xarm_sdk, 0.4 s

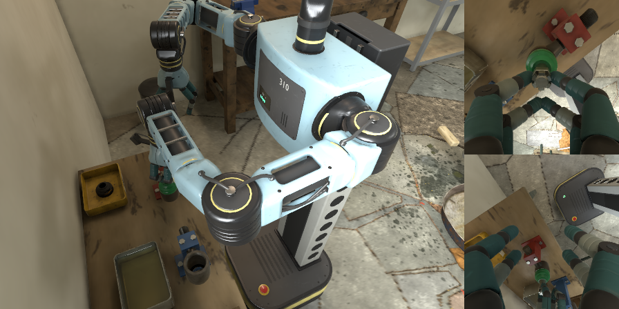R 310 -238 226, 0 0 -100, -87 50 1, 56, tips 19 -36 131, 19 36 131, -19 37 131, -19 -36 131. L 398 -46 152, 0 0 -100, -69 -72 0, 17, tips 19 16 130, 19 -17 131, -19 -5 126, -19 5 126. Base. Camera 457 494 778, -28 -63 -72, -91 41 0
right.set_servo_cartesian([309.6, -238.0, 225.6, 179.7, 0.1, -119.7])
right.set_gripper_position(424)
right.move_thumb(18.7, -36.1, 131.4)
right.move_index(18.6, 35.8, 130.6)
right.move_middle(-18.6, 36.6, 131.0)
right.move_ring(-18.6, -36.2, 131.1)
left.set_servo_cartesian([398.2, -45.6, 152.1, -179.9, 0.3, -43.9])
left.set_gripper_position(129)
left.move_thumb(18.9, 16.5, 129.6)
left.move_index(18.6, -16.6, 130.6)
left.move_middle(-18.6, -4.5, 125.8)
left.move_ring(-18.6, 5.1, 126.1)
base.move(0.0, 0.0, 0.0)

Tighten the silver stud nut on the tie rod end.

right.set_servo_cartesian([308.9, -238.2, 225.9, 179.7, 0.1, -119.8])
right.set_gripper_position(426)
right.move_thumb(18.7, -36.0, 131.4)
right.move_index(18.6, 36.2, 130.6)
right.move_middle(-18.6, 36.2, 130.9)
right.move_ring(-18.6, -35.9, 131.1)
left.set_servo_cartesian([404.5, -41.2, 153.6, -180.1, 0.3, -72.6])
left.set_gripper_position(19)
left.move_thumb(18.9, -10.9, 115.0)
left.move_index(19.6, 24.6, 101.5)
left.move_middle(-18.6, 22.5, 105.7)
left.move_ring(-18.6, -22.0, 106.0)
